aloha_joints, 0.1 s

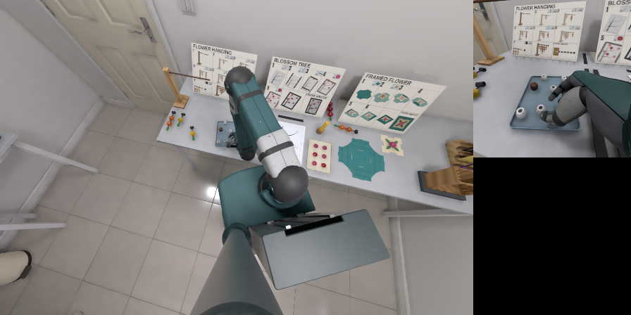R joints -10 75 130 -78 56, 452 106 42, 34 56 -75, 86 -52 0, 16, tips 15 25 124, 15 68 125, 6 44 75. Torso joints 750. Base. Camera -6 160 915, 35 -8 -93, -22 -97 0
[-0.175, 1.304, 2.271, -1.360, 0.971, 0.16, 0.015, 0.025, 0.124, 0.015, 0.068, 0.125, 0.006, 0.044, 0.075, 0.750, 0.000, 0.000, 0.000]

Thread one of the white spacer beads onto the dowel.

[-0.191, 1.336, 2.220, -1.342, 0.970, 0.17, 0.015, 0.025, 0.124, 0.015, 0.068, 0.125, 0.006, 0.044, 0.075, 0.750, 0.000, 0.000, 0.000]
